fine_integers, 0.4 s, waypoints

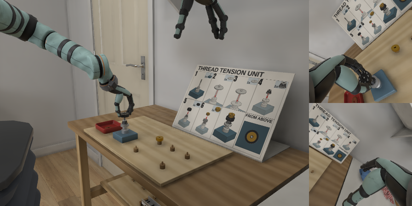R 510 38 382, 0 0 -100, 100 0 0, 81, tips 13 -10 103, 18 89 104, 3 89 105. L 428 416 113, 0 0 -100, -89 -46 0, 30, tips 13 -17 104, 20 -60 106, 6 -60 105. Base. Camera 234 -437 367, 33 91 -24, 94 -35 -1
50987,3758,38209,-22175,-22196,37,8060,1260,-1026,10333,1783,8898,10428,339,8947,10526,42795,41587,11337,-26807,16356,34,2995,1286,-1727,10432,2007,-5950,10553,558,-6014,10537,0,0,0

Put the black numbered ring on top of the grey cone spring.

50996,3753,38205,-22176,-22199,18,8060,1259,-1023,10334,1784,8896,10429,337,8944,10527,42717,41618,10225,-26810,16352,32,1547,1363,-2526,10286,1993,-5507,10447,545,-5712,10477,15,-14,-2
